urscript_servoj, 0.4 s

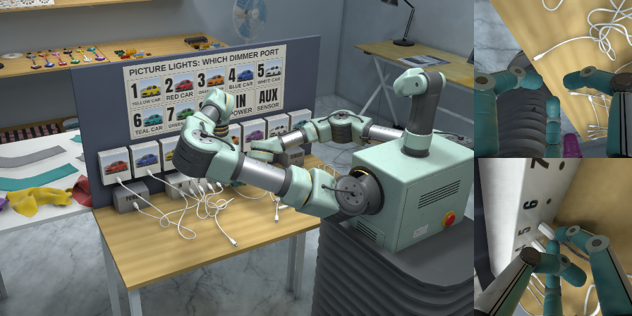R joints 88 -12 -105 63 -144 71 80, 636 185 37, 62 16 -77, -78 20 -59, 16, tips 0 28 102, 13 4 147, -6 3 145. L joints 135 59 -124 111 -103 108 10, 421 346 208, 0 1 -100, 100 0 0, 28, tips 0 22 132, 19 -11 133, -19 -11 133. Torso joints 280. Base. Camera -649 927 924, 76 -46 -47, -51 -86 0
servoj([1.5418, -0.2163, -1.8412, 1.1081, -2.5191, 1.2393, 1.3977]) # right
rq_move(226) # right
set_thumb([0.000, 0.028, 0.102]) # right
set_index([0.013, 0.004, 0.147]) # right
set_middle([-0.006, 0.003, 0.145]) # right
servoj([2.3588, 1.0314, -2.1590, 1.9300, -1.7908, 1.8858, 0.1735]) # left
rq_move(205) # left
set_thumb([0.000, 0.022, 0.132]) # left
set_index([0.019, -0.011, 0.133]) # left
set_middle([-0.019, -0.011, 0.133]) # left
set_torso([0.280])
set_base([0.000, 0.000, 0.0000])

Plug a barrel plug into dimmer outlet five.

servoj([1.5387, -0.2148, -1.8410, 1.0984, -2.5232, 1.2323, 1.3968]) # right
rq_move(254) # right
set_thumb([0.000, 0.029, 0.101]) # right
set_index([0.004, -0.002, 0.143]) # right
set_middle([-0.001, -0.002, 0.142]) # right
servoj([2.3583, 1.0294, -2.1584, 1.9302, -1.7905, 1.8858, 0.1751]) # left
rq_move(204) # left
set_index([0.020, -0.010, 0.133]) # left
set_base([0.000, 0.000, -0.0005])
